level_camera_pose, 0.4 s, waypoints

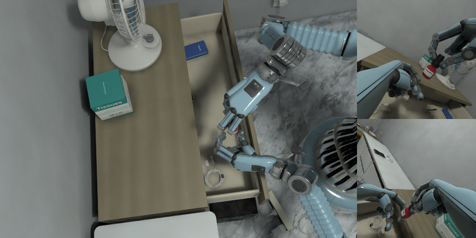R 60 920 330, -17 98 -6, -73 -17 -67, 13, tips 18 75 127, 26 103 128, 6 105 128, -9 64 57, -22 62 51. L 59 1025 322, -16 32 93, 99 1 16, 40, tips 16 -61 127, 25 -117 127, 7 -118 128, -9 -63 71, -20 -61 62. Camera 1269, -11 93 35, 99 11 0
R515730332483598494427483433013t500500500i500500500m500500500r500500500l500500500 L515756330484532593599501516040t500500500i500500500m500500500r500500500l500500500

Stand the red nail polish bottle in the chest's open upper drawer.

R514731337484598492432483428001t501514494i498490498m500489496 L515756329485532593599501516043t500504500i500497500m500497499l500500499
